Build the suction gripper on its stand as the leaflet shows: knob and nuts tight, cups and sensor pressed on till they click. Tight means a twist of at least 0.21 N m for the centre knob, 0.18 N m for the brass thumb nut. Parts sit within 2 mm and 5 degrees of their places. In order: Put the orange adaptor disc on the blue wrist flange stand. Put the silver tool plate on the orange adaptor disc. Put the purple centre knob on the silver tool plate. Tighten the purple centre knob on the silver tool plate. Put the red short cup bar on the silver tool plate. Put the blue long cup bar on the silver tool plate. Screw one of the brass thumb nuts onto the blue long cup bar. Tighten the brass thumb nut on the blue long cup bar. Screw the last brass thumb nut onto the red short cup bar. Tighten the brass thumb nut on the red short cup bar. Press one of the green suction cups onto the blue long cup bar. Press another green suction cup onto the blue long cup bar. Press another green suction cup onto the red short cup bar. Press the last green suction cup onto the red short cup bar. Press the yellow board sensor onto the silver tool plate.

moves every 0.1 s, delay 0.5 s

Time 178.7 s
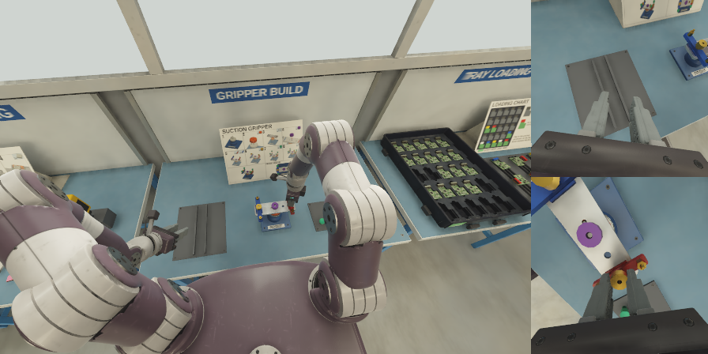C553 R526694359500600501533499594023e530574327 L420676322524575562593500464032e409564283

hold
R501498499500500500500
hold
hold
R501499499500499500510
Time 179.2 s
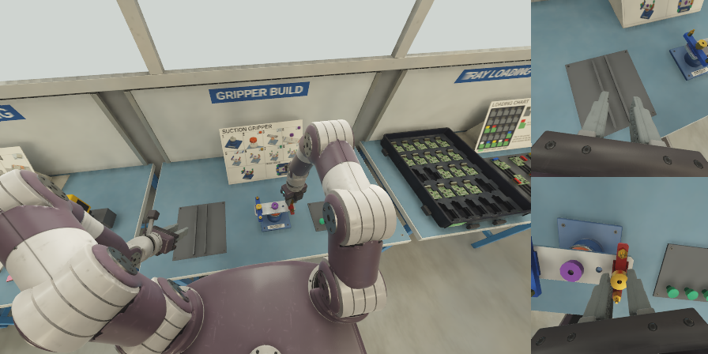C553 R526695359500600501591500542023e530574327 L420676322524575562593500464032e409564283

R501499499500494500508
R501499499500476500500
R501499499500456499500
R501499499500446499500
R500499499500444499500
R500499499501444500500
R501499499501444500500
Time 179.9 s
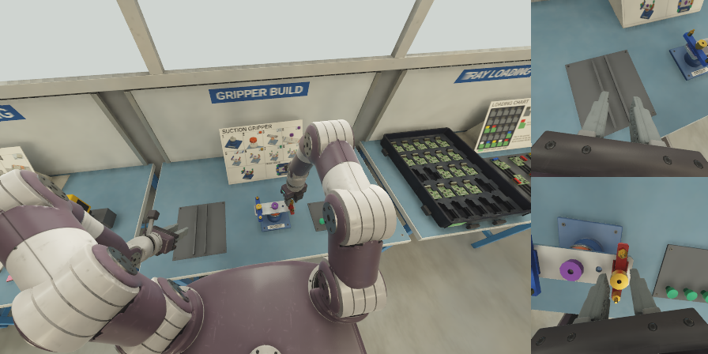C553 R526694360500600501588500548031e530574327 L420676322524575562593500464032e409564283

R501500499500444499500
R501500499500444499500
R500499499500444499500
R501499499501443499500
R501499499501443499500
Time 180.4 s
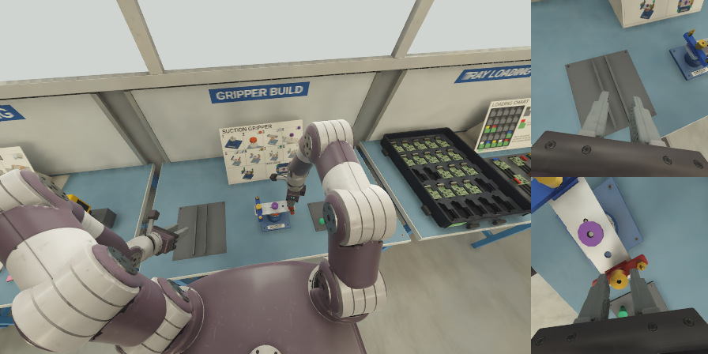C553 R526694360499600501510499599031e530574327 L420676322524575562593500464032e409564283

R501499498500444499500
R500499499500444499500
R500500499500444499500
R501500499500444499500
R501499499500444499500
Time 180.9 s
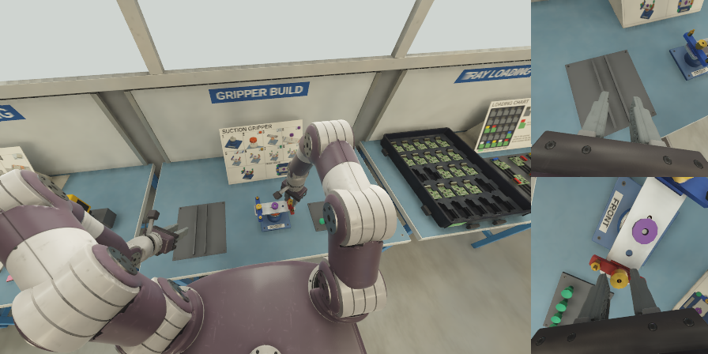C553 R526694360500600501420499561031e530574327 L420676322524575562593500464032e409564283

R501499499501444500500
R500499499501444500500
R501499499501443499500
R501499499501443499500
R501499499500444499500
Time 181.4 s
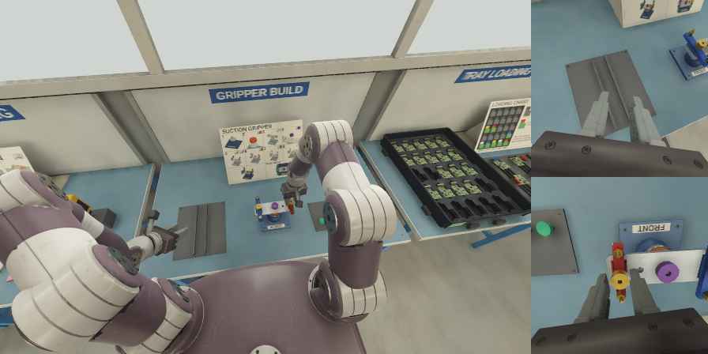C553 R526694359500600501406500465031e530574327 L420676322524575562593500464032e409564283

R500499499500444499500
R500499499501444499500
R501500499501444499500
R501500499501444499500
R500499499501444499500
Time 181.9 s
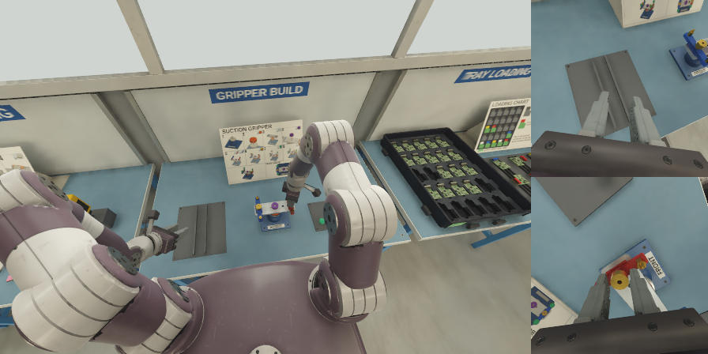C553 R526694359499600501481501402031e531574327 L420676322524575562593500464032e409564283

R500499499501444499500
R501499499500447499500
R501499499500466500500
hold
hold
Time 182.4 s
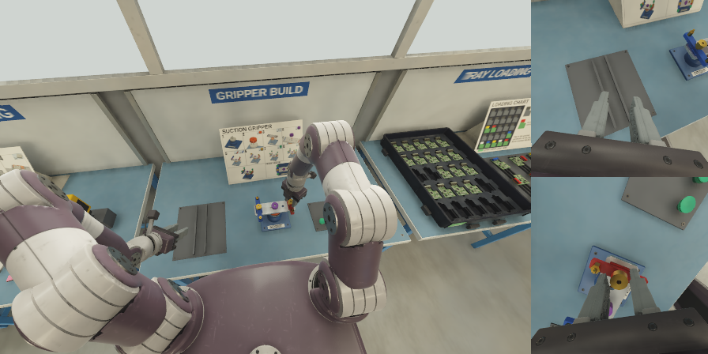C553 R526694360500600501574501432031e530575327 L420676322524575562593500464032e409564283

hold
R501499499500501500469
R501499499500502500500
R500500499500503500500
R501500499500507500500
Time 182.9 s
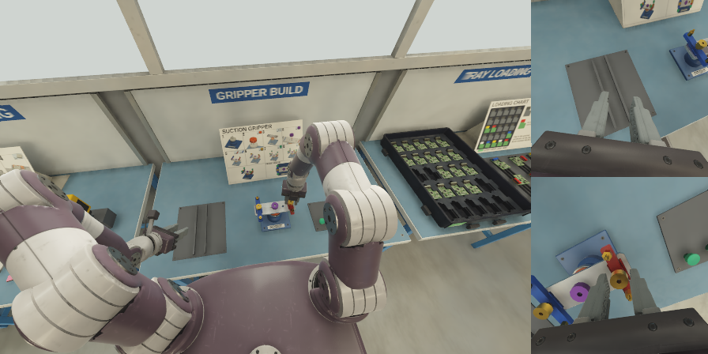C553 R526694359499600501599501487031e530574327 L420676322524575562593500464032e409564283

R501500499500525500500
R501500499500544500500
R501500499500554501500
R501500499500556501500
R501499499499557501500
R501499499499557501500
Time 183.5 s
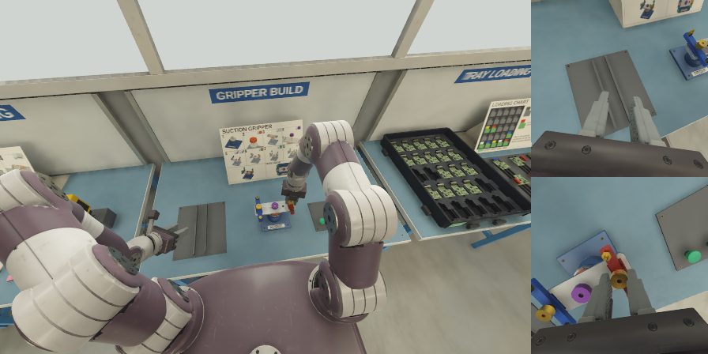C553 R526694360499600501598501481024e530574327 L420676322524575562593500464032e409564283

R501499499500557501500
R501499499500556501500
R501499499500556501500
R501499499499557501500
R501499499499557501500
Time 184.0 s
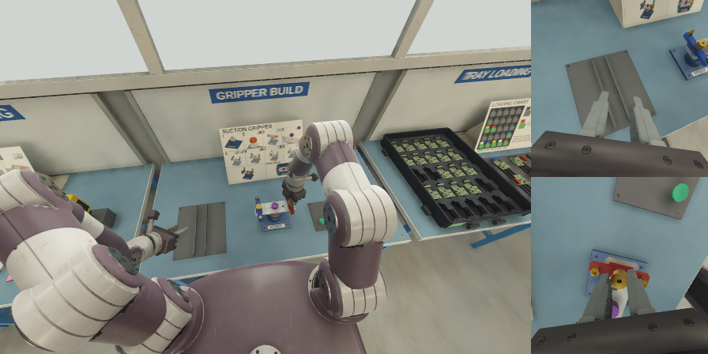C553 R526694359500600501545501411024e530574327 L420676322524575562593500464032e409564283

R501499499500557502500
R501499499500557502500
R501499499500557501500
R501499499499556501500
R501499499499556502500
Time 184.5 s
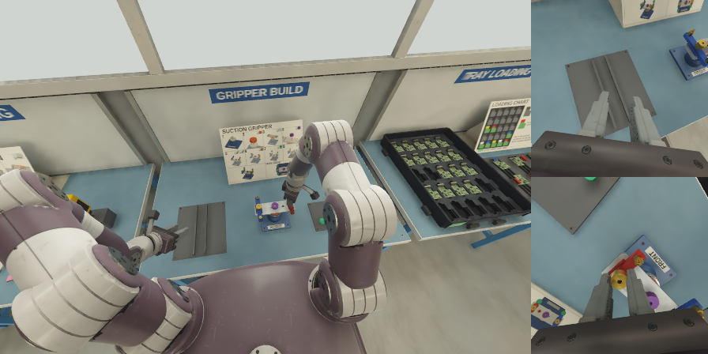C553 R526694359500600501447501415023e530574327 L420676322524575562593500464032e409564283

R501499499500557502500
R501499499500557501500
R501499499500557501500
R501499499500557501500
R501499499500557501500
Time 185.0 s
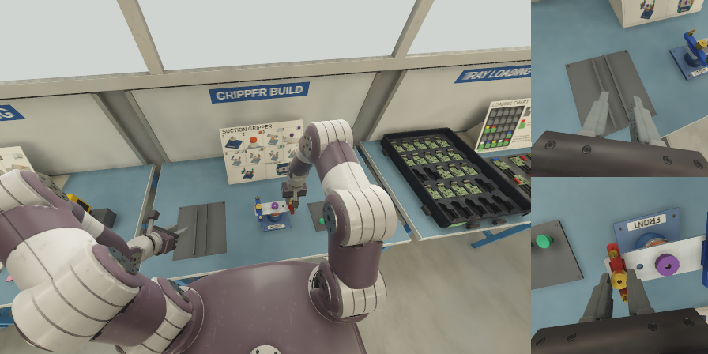C553 R526694359500600501400500501023e530574327 L420676322524575562593500464032e409564283

R501499499500556502500
R501499499500556502500
R502499499500557501500
R502499499500557500500
R501499499500557501500
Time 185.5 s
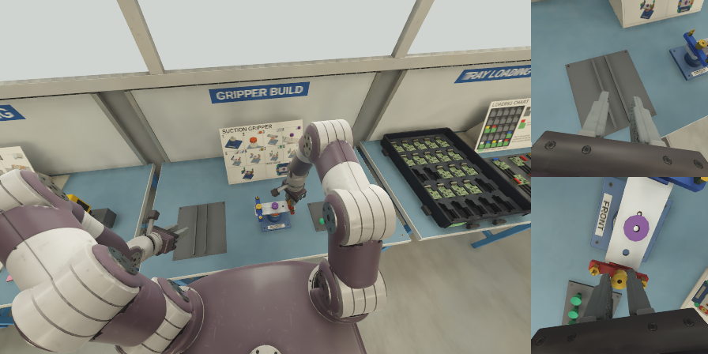C553 R526694359500600501449500586023e530574327 L420676322524575562593500464032e409564283

R501499499500556501500
R501499499499553501500
R501499499499534501500e501502497 Le499500500
hold
hold
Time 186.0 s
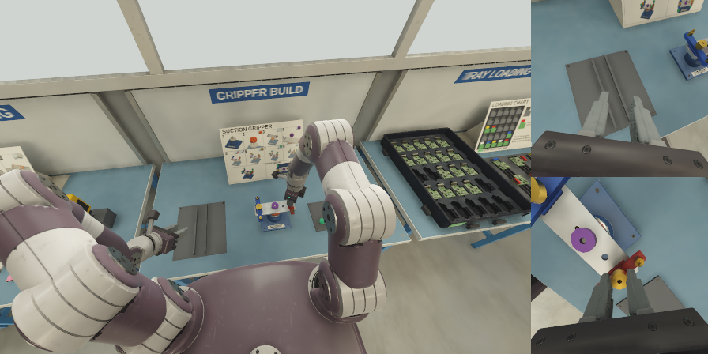C553 R526694359500600501547499588023e531574327 L420676322524575562593500464032e409564283

R501499499500500500500
hold
hold
R501499499500499500510
R501499499500494500508
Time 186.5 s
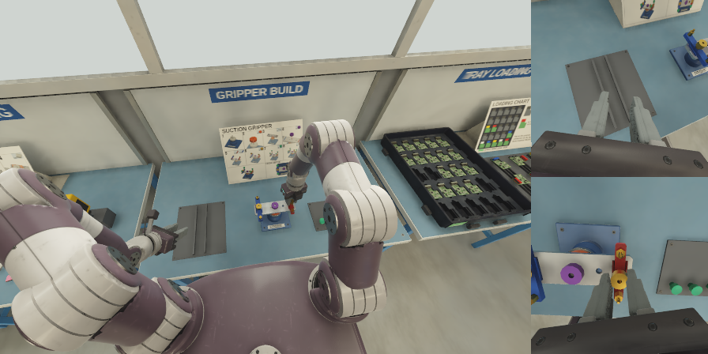C553 R526694360500600501593500536023e530574326 L420676322524575562593500464032e409563283

R501499499501475500500
R501499499501456500500
R501499499500445499500
R501499499500443499500
R500499499501443499500
R500499499501444499500
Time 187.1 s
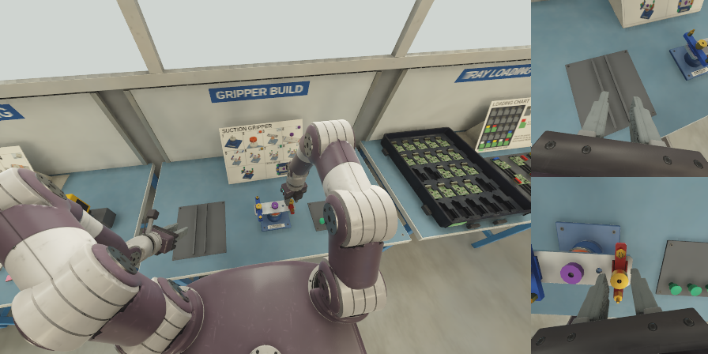C553 R526694360500600500592500539033e530574327 L420676322524575562593500464032e409563283

R500499499500443499500
R501499499500443499500
R501500499500443500500
R501500499500443500500
R501499500501443499500
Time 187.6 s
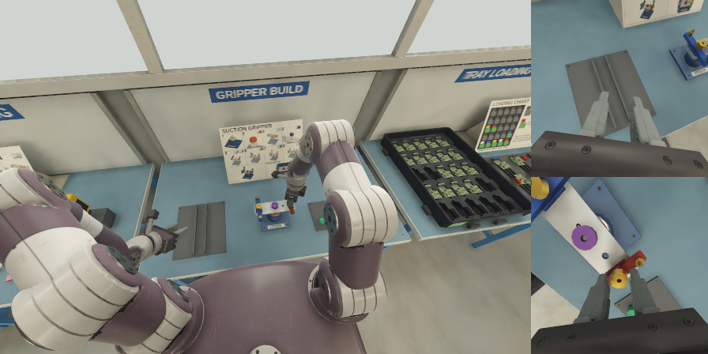C553 R526694359500600501525499597031e530574326 L420676322524575562593500464032e409563283

R501499499501444499500
R500499499500443499500
R500499499500443499500
R500499499501443499500
R501500499501443499500
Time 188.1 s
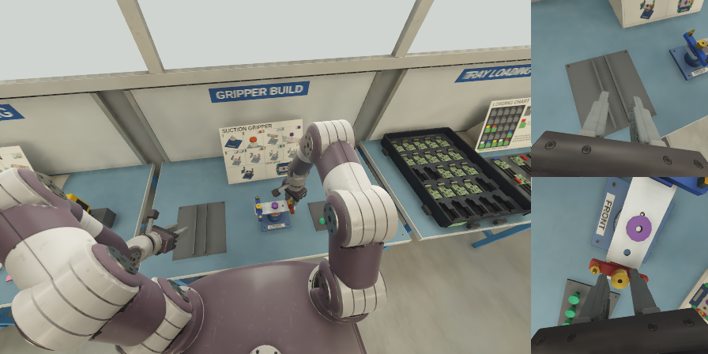C553 R526694359499600501429499571031e530574326 L420676322524575562593500464032e409563283

R501500499500443499500
R501499499500443499500
R501499499501444499500
R501499499501444499500
R500499499501443499500
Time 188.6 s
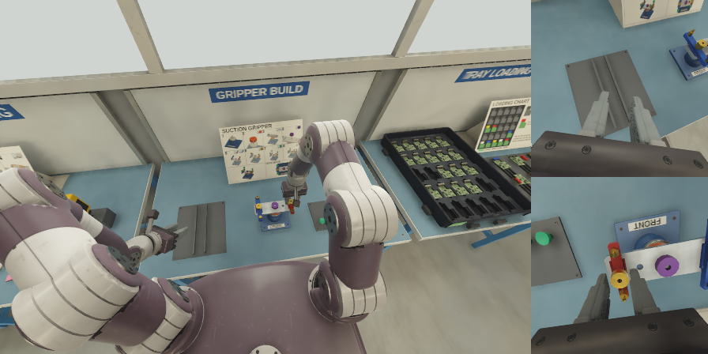C553 R526693360500600501403500476031e530574326 L420676322524575562593500464032e409563283

R500499499500443499500
R501500499500443499500
R501500499501443499500
R501499499501443499500
R500499499501443499500
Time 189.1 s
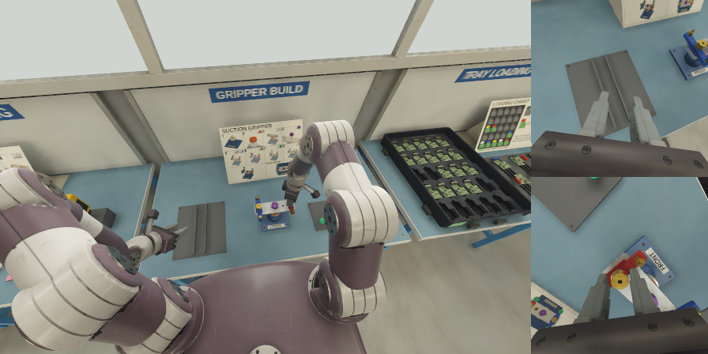C553 R526694360500600501470501405031e530574326 L420676322524575562593500464032e409563283

R500499499500443499500
R501499499500447500500
R501499499500466500500
hold
hold
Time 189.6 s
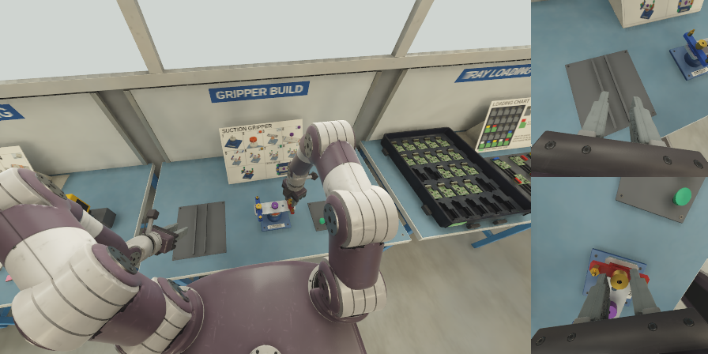C553 R526694360500600501566501425031e530574326 L420676322524575562593500464032e409563283

hold
R501499499501501500469
R501499499500502500500
R501499499500503500500
R501499499500507500500
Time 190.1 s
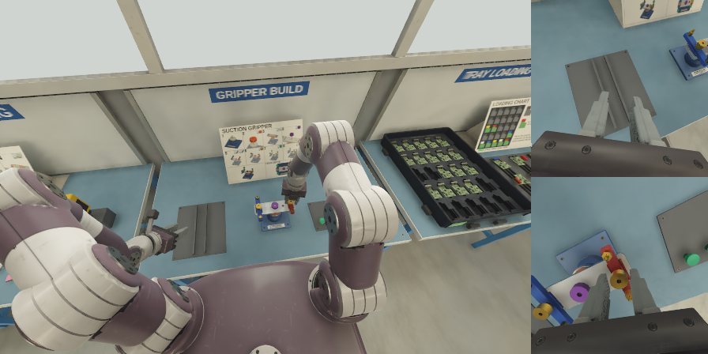C553 R526694360500600500599500487031e530574326 L420676322524575562593500464032e408563283

R501499499500525500500
R501499499500544501500
R501499499500554501500
R501499499500556501500
R501499499499557501500
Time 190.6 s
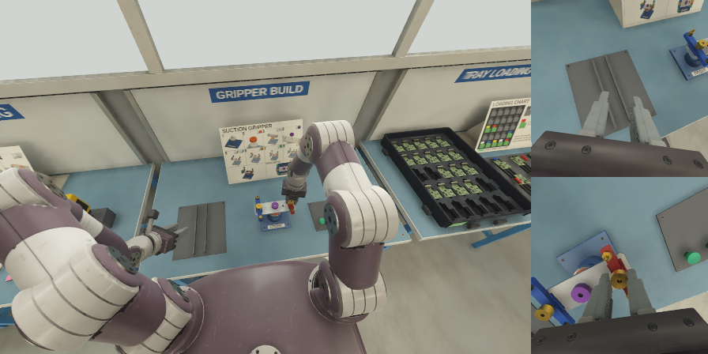C553 R526693359500600501599500483025e531574326 L420676322524575562593500464032e409563283

R501499499500557501500
R501499499500557501500
R501499499500556501500
R501499499500557502500
R501499499500557501500
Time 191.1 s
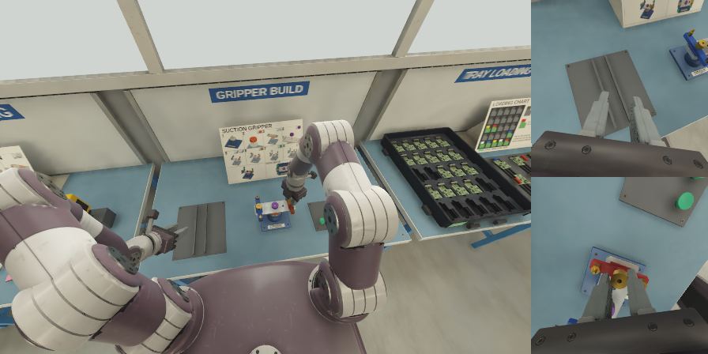C553 R526693360500600501555501416025e530574326 L420676322524575562593500464032e409563283

R501499499499556501500
R501499499499556501500
R501499499499557501500
R501499500500557501500
R501499500500556502500
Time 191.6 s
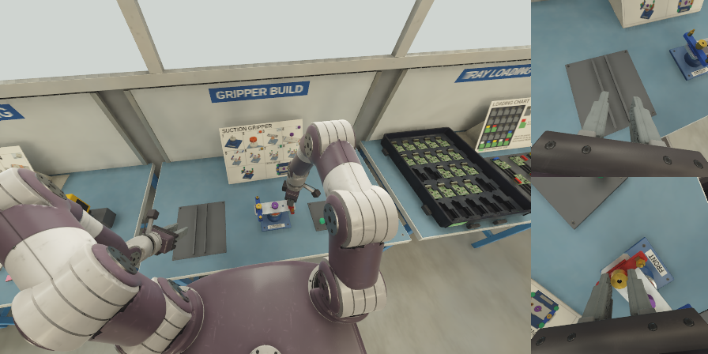C553 R526694359499600501456501410025e530574326 L420676322524575562593500464032e409563283

R501499500500557502500
R501499500500557501500
R501499499500557501500
R501499499500557501500
R501499499500557501500
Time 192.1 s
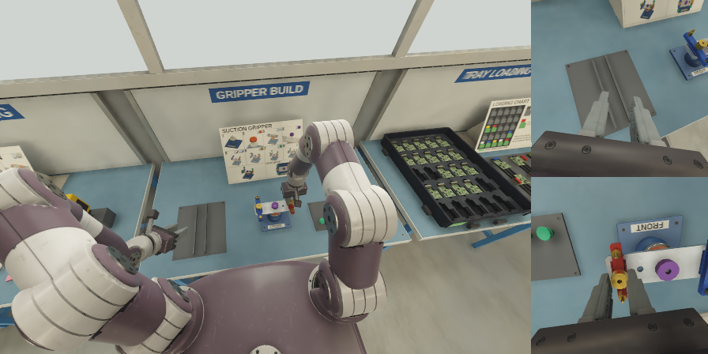C553 R526694359500600501401500490024e530574327 L420676322524575562593500464032e409563283

R501499499500556501500
R501499499500556502500
R501499499500557502500
R501499499500557501500
R501499499500557500500
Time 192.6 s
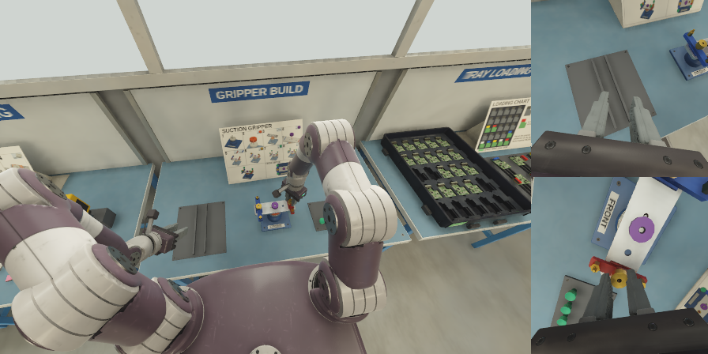C553 R526694360500600501440500580023e530574327 L420676322524575562593500464032e409563283

R501499499500556501500
R501499499500556501500
R501499500500553501500
R501499500499534501500
R501499500500514501500
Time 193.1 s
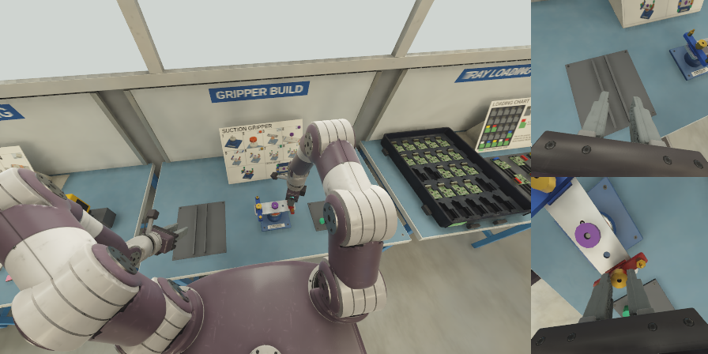C553 R526694360500600501537499593023e531574327 L420676322524575562593500464032e409563283

hold
hold
R501499500500498500510
R501499500500493500508
R501499500501475499500
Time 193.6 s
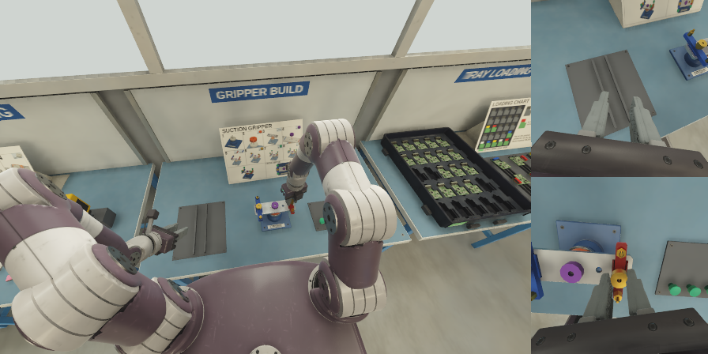C553 R526694360500600500593500538023e530574327 L420676322524575562593500464032e409563283

R501499499501456499500
R500499498500445499500
R500499498500443499500
R501500499500443499500
R501500499500443500500
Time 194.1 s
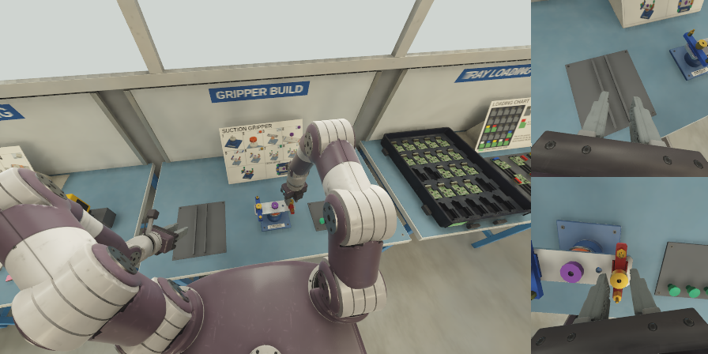C553 R526694360500600501590500543031e530574327 L420676322524575562593500464032e409563283

R501499499500444500500
R501499499501444499500
R500499499501443499500
R500499499500443499500
R501499499500443499500
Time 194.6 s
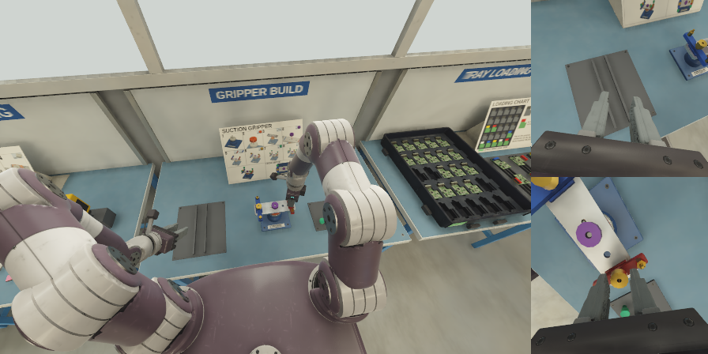C553 R526694360500600501514499599031e530574327 L420676322524575562593500464032e409563283

R501500499500444499500
R501500499500444499500
R500499499500443499500
R500499499501443500500
R500499499501444500500
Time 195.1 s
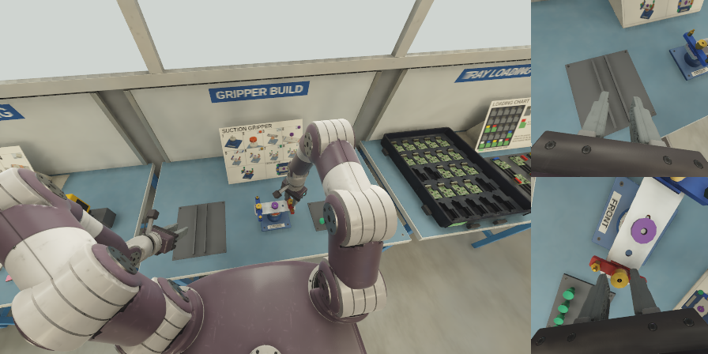C553 R526693360500600501422499563031e530574327 L420676322524575562593500464032e409563283

R501499499500444499500
R501499499500443499500
R501499499501443499500
R501500499501443499500
R501499499501443499500
